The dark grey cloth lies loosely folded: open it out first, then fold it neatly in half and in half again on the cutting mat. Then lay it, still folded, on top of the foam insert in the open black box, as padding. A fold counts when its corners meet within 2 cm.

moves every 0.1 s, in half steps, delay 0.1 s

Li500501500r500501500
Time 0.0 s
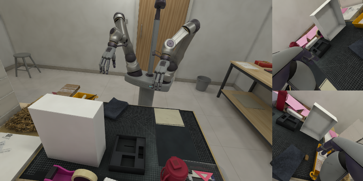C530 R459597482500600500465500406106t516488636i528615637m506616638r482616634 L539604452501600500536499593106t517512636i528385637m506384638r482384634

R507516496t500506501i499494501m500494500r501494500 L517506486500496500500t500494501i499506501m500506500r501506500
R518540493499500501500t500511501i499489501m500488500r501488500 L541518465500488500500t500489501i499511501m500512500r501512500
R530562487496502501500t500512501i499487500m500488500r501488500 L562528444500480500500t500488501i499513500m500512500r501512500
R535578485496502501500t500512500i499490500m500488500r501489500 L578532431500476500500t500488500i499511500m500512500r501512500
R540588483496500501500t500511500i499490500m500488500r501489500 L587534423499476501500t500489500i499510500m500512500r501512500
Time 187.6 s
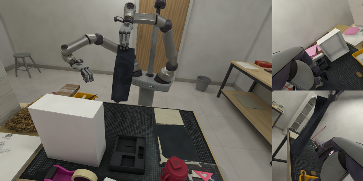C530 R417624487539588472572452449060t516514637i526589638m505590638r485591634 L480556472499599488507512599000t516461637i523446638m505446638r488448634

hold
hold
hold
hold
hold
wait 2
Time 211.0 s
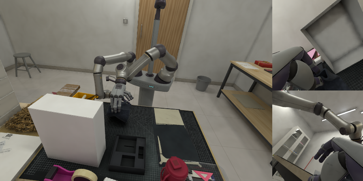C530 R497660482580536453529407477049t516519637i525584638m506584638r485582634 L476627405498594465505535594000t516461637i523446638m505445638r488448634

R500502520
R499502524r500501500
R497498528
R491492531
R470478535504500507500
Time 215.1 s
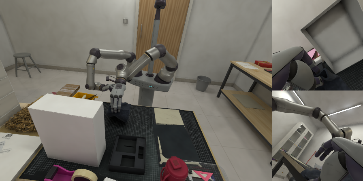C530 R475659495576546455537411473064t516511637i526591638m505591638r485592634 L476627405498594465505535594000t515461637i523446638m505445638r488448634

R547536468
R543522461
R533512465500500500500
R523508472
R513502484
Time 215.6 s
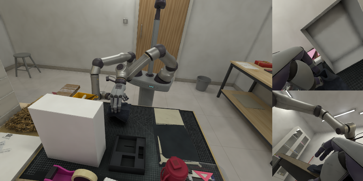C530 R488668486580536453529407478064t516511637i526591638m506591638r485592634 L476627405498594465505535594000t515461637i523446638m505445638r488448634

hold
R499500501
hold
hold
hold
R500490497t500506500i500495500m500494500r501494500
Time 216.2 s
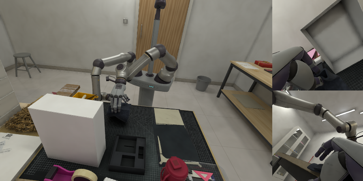C530 R489668484580536453529407478064t516511637i526591638m506591638r485592634 L476627405498594465505535594000t515461637i523446638m505445638r488448634

R501480496501502499500t500511500i499489500m500488500r501489500
R501480496t500512500i499488500m500487500r501488500
R500484497t500511500i499489500m500494500r501490500
R500486497t500503500m500495500r500495500
R499486499t500503500r500497500
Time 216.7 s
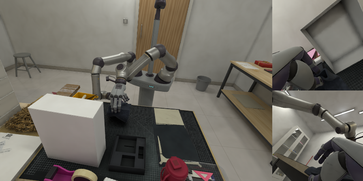C530 R490664483580536452528407477039t516523637i525579638m506579638r486579634 L476627405498594465505535594000t515461637i523446638m505445638r488448634

R497488500t500503499i500497499m500496499r501494500
R499490501t501510498i499493499m500496499r501493500
R500492500t500501500i500501500m500500499r500501500
R499492499m500501500
R497490497
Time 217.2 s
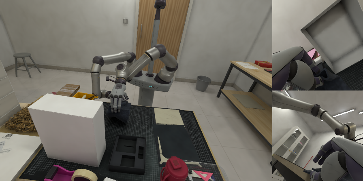C530 R489661483580536452528407477026t517531636i524572638m506574637r486572634 L476627405498594465505535594000t515461637i523446638m505445638r488448634

R497490497i500501500
hold
hold
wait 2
R501498501500498500500
R503494503
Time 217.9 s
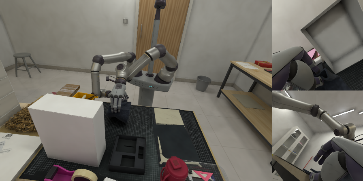C530 R489659482580536452528407477032t516527637i525576638m505576638r486576634 L476627405498594465505535594000t515461637i523446638m506445638r488448634

R501492504
R500494506
R500496503
hold
hold
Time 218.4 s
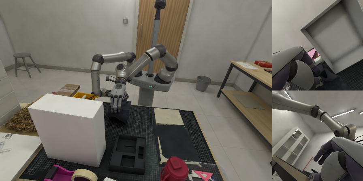C530 R489658483581536453529407477032t516527637i525576638m505576638r486576634 L476627405498594465505535594000t515461637i523446638m506445638r488448634

hold
R500498503499500501500
R501494504
R500494506
R501494504
R500496503
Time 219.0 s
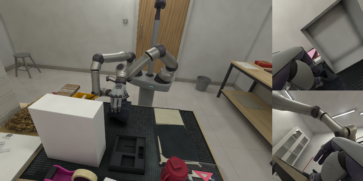C530 R489657484580537453529407478032t516527637i525576638m505576638r486576634 L476627405498594465505535594000t515461637i523446638m506445638r488448634

hold
hold
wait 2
R497506497t500505500i500496500m500496500r500495500
R496514493500500497500t500506500i500495500m500495500
R494514491i500495500r500495500
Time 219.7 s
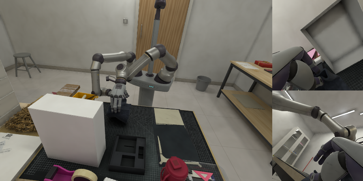C530 R489657484580536453529407478030t516528637i525575638m505575638r486575634 L476627405498594465505535594000t515461637i523446638m506445638r488448634

R494510489t500503499i500498500m500499500r500495500
R496508487t501508498i500496499m500498499r500495500
R497506486t500502500i500499500m500499500r500497500
R499500490t500505499i500497499m500498500r500497500
R501496493t499496501i500501501m500500501r500503500
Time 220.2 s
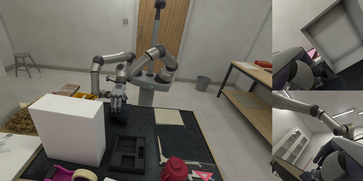C530 R488660481581535453528407478016t517537636i524568637m505570637r487567634 L476627405498594465505535594000t515461637i523446638m506445638r488448634

hold
hold
hold
hold
R497498497511506500500
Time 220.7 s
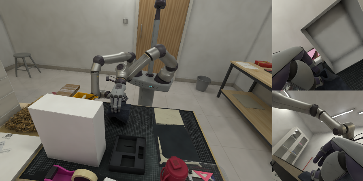C530 R488659480581536453528407478020t516534637i524569638m506570638r487570634 L476627405498594465505535594000t515461637i523446638m505445638r488448634

R494496494523510497500
R493496493524510493500
R493496493521510493500
R497498497513506496500
R499498499504502499500
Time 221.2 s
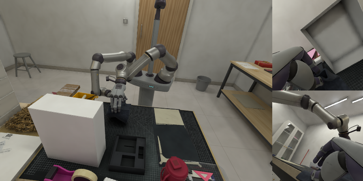C530 R486658479578541453522411459020t516534637i524569638m506570638r487570634 L476627405498594465505535594000t515461637i523446638m506445638r488448634

hold
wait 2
R500502503t500502500i500496500m500497500r500498500
R500504503500498500500t500505500i499493500m500494500r500495500
R500504503
R500504500t500504500i499493499m500494499r500495500
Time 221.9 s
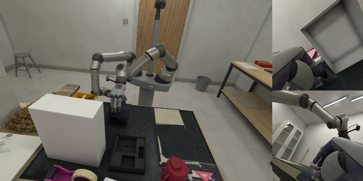C530 R486659479579541454522412459015t516535637i524566639m506567638r487568634 L476627405498594465505535594000t515461637i523446638m505445638r488448634

Rt500504500i499493499m500494499r500495500
Rt500504500m500495500r500495500
R500498500t500504500i500495500m500496500r500495500
Rt500504500i500496500m500496500r500495500
R500498500t500505500i500496499m500495500r500495500
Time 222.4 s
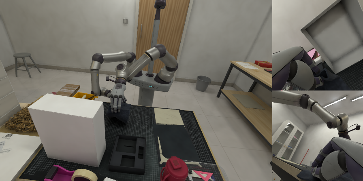C530 R486659479579541454522412459000t517542637i523556638m506559638r487560634 L476627405498594465505535594000t515461637i523446638m506445638r488448634

R500498500t500505500r500495500
R500496500t500506499m500496500r500495500
R500496500t500508499
R503492500t501507498m500498499
R506484500t501515495i499492498m500496498
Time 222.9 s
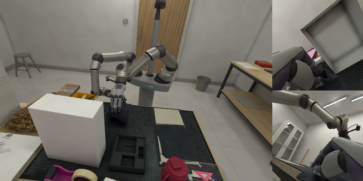C530 R486658479579541454522412459000t516544638i523556638m506554638r488553634 L476627405498594465505535594000t515461637i523446638m506445638r488448634

R507480499t502522491i499487495m500494496
R506480497t502522491i499486494m500493496
R503488497
R501496499
Rm500494497
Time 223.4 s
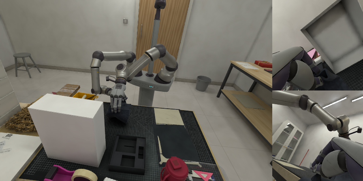C530 R488654479579541454522412459000t516547637i523556638m505554638r488552634 L476627405498594465505535594000t515461637i523446638m505445638r488448634

Ri499486495
hold
hold
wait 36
R499502501
R499504501t502513494i500494497m500499498r500505501
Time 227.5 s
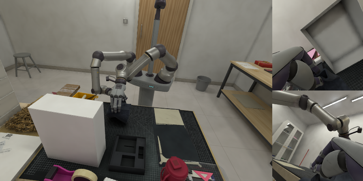C530 R488654479579541454522412459000t516547637i523555638m505554638r488552634 L476627405498594465505535594000t515461637i523446638m506445638r488448634

R499506504494500500500t501496499i501507500m500506499r499511500
R500508506489496503500t501483500i502519500m500519501r498521501
R497510506487494504500t501479501i502518500m500521501r498520499
R499512504489494506500t500482501i501515500r499513499
R499514504490496504500i501506499m500508499r499507499
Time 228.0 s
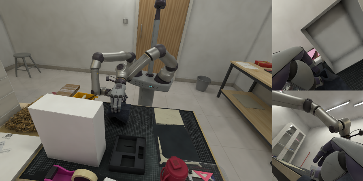C530 R487656480579539453525409466026t517531637i524573639m505573638r486574634 L476627405498594465505535594000t515461637i523446638m506445638r488448634

R500512506489496503500
R500510506489496503500
R501510504489494503500
R501508499
R503506497497500500500
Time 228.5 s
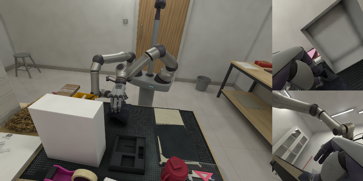C530 R487659481580536453529407477036t517525637i525577638m505578637r486579634 L476627405498594465505535594000t515461637i523446638m505445638r488448634

hold
R500500500500500500500
hold
hold
R500494506t500495499i501506500m500505500r500505500
R497488511t500489499i501511500m500511500r499510500
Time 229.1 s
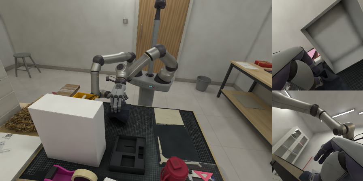C530 R488659481580536452529407478036t517525637i525577638m506578637r486579634 L476627405498594465505535594000t515461637i523446638m506445638r488448634

R494492520t500487500i501513500m500513500r499512500
R496500527500498500500r499509500
R497510528
R498520527
R500530517
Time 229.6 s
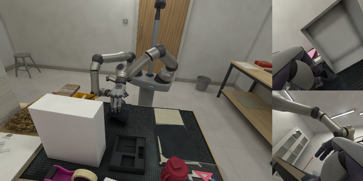C530 R487659487580536453529407478064t517511637i526591638m505592637r485592634 L476627405498594465505535594000t515461637i523446638m506445638r488448634

R501532504
R501528493
R501522487
R503516483
R501508484
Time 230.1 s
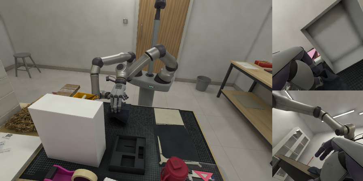C530 R487666487581536453529407478064t517511637i526591638m506592637r485592634 L476627405498594465505535594000t515461637i523446638m505445638r488448634

R501504490
hold
hold
hold
R496490499500502500500t500507500i499494500m500495500r501494500
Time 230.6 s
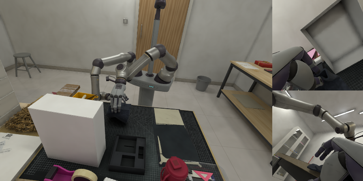C530 R487668485581536453529407478064t517511637i526591638m506592637r485592634 L476627405498594465505535594000t515461637i523446638m506445638r488448634

R492480497t500512500i499489500m500489500r501489500
R492478497t500513500i499488500m500488500r501488500
R496478499t500511500i499490500m500489500r501490500
R497482500t500504499i500498500m500499500r500495500
R497486497t500499500i500499500m500499500
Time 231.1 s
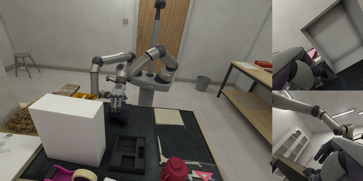C530 R486662484580536452529407477036t517525637i525577638m506578638r486578634 L476627405498594465505535594000t515461637i523446638m506445638r488448634

R497492494t500499500r500498500
R497498492t500507499i500495500m500496500r500495500
R497502489t500502500i500499500m500498500r500499500
R497502486t500504500i500498500r500497500
R499500487t501509498i500495499m500497499r500497500
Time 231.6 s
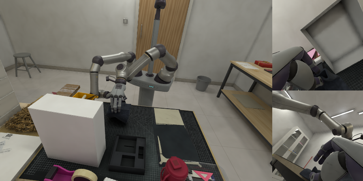C530 R485661482580536453529407478032t517528636i525575638m506577638r486575634 L476627405498594465505535594000t515461637i523446638m505445638r488448634

R499496490t500499500i500500501m500499500r500502500
R499490496i500501500
R499488499
R500492500i500501500r500501500
hold
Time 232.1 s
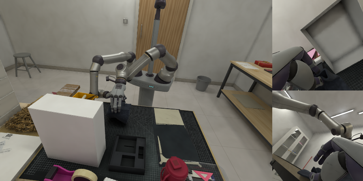C530 R485659480580536452529407477031t517528636i525575638m505575637r486576634 L476627405498594465505535594000t515461637i523446638m506445638r488448634

hold
R500504500t500502500i500497500m500498500r500497500
R499506501t500504500i499494500m500496500r500495500
R497506500t500504500m500496500r500495500
R499506499t500504500i499494500m500496500r500495500
R499508499t500503500i499494500m500496500r500495500
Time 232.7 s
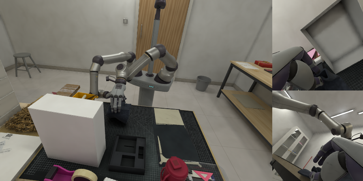C530 R484660480580536452529407478024t517530637i524570638m506572637r486572634 L476627405498594465505535594000t515461637i523446638m505445638r488448634

R497506500503500500500t499503500i499494500m500496500r500495500
R497504500t499503500i499494499m500496500r500495500
R499504501500500500500t500504500i499494499m500496500r500495500
R500502500t500504500i500495500m500496500r500495500
R500498500t500504500m500496500r500495500
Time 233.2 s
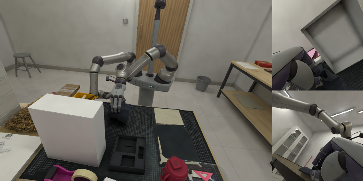C530 R484662480580536453528407477012t517535637i523561637m505566638r487564634 L476627405498594465505535594000t515461637i523446638m505445638r488448634

Rt500504500i500496500m500496500r500495500
R500498500t500504500i500495500m500495500r500495500
Rt500504500i500495499m500495500r500495500
Rt500505500i500495499m500495500r500495500
Rt500506500m500495500r500496500
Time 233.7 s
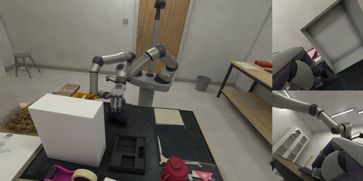C530 R484661480580536453529407477002t517539637i523556638m505560638r488557634 L476627405498594465505535594000t515461637i523446638m506445638r488448634

R500496500t500507500m500495500
R500490500t500502499m500494500
R503484500t500512496i499493497m500496498
R504478499t501520493i499488495m500494496
R506476497t502527491i499486494m500494496
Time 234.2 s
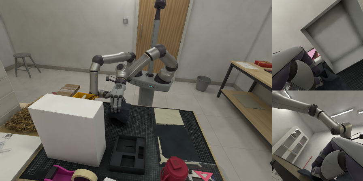C530 R484659480580537453529407477000t517540638i523555638m506555639r488553634 L476627405498594465505535594000t515461637i523446638m506445638r488448634

R504484499
hold
hold
R506478497
R513458493
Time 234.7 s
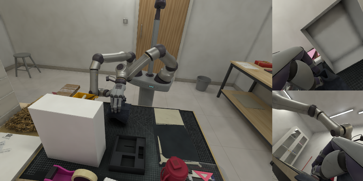C530 R485656480580537453529407477000t517543638i523556638m505555638r488553634 L476627405498594465505535594000t515461637i523446638m506445638r488448634

R516450493
R518452493
R524456493497498500500
R530458493
R535464493
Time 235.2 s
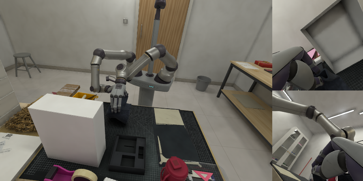C530 R490644478580536453529407477000t517543638i523556638m505555638r488553634 L476627405498594465505535594000t515461637i523446638m505445638r488448634

R540470492
R538476490
R533482493
R518490499
hold
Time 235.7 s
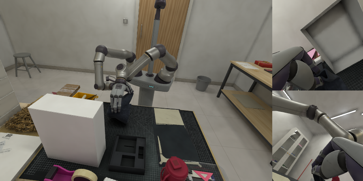C530 R500636476581536453529407478000t517543638i523556638m506555638r488553634 L476627405498594465505535594000t515461637i523446638m505445638r488448634

hold
hold
hold
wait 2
R518498499
R538496499
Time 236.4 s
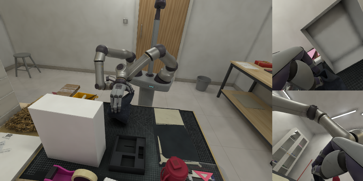C530 R500635476581536453529407478000t517543638i523556638m506555638r488553634 L476627405498594465505535594000t515461637i523446638m505445638r488448634

R542496500503502500500
R535496502
R520498500500500500500
hold
R500500500
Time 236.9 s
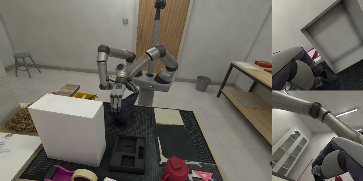C530 R509635476580537453529407477000t517543638i523556638m505555638r488553634 L476627405498594465505535594000t515461637i523446638m505445638r488448634

hold
hold
hold
hold
hold
R497516506
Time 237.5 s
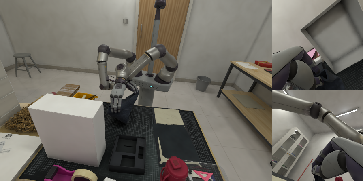C530 R509635476580536453529407477000t517543638i523556638m505555638r488553634 L476627405498594465505535594000t515461637i523446638m506445638r488448634

R493534510
R489540511
R489538511
R489538511
R489540511
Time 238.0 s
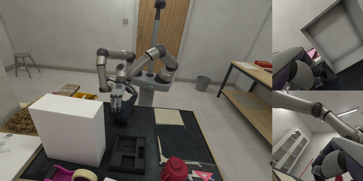C530 R507642479580536453528407477000t517543638i523556638m505555638r488553634 L476627405498594465505535594000t515461637i523446638m506445638r488448634

R486538508
R484538510
R483536508
R482536507
R482534504
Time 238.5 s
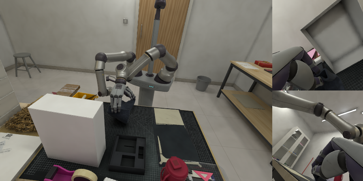C530 R503653481580536453528407477000t517543638i523556638m506555638r488553634 L476627405498594465505535594000t515461637i523446638m506445638r488448634

R482528504
R489516503
hold
hold
hold
R496472496 L501488510503500500500
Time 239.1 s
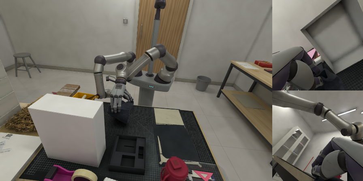C530 R499659482580536453528407477000t517543638i523556638m506555638r488553634 L476627405498594465505535594000t515461637i523446638m506445638r488448634

R492446491 L501476521
R489434491 L503470525504500499500
R487434490 L503474525504502499500
R483434491 L503472528506502500500
R477436491 L503474528
